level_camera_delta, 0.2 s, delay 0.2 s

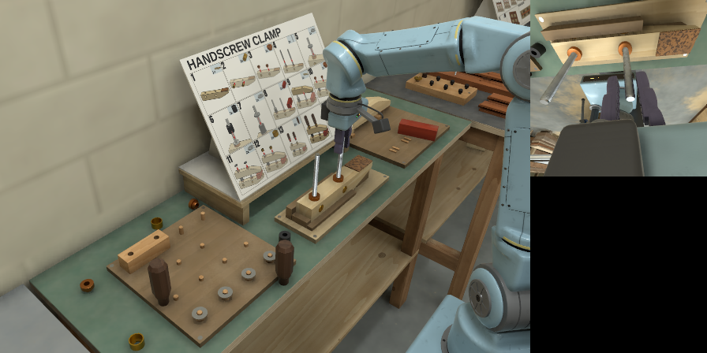R 159 520 861, 0 100 0, 56 0 83, 20. Base. Camera 665, 0 57 82, 100 0 0

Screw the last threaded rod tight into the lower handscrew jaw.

R507500500500410500500 B500500500
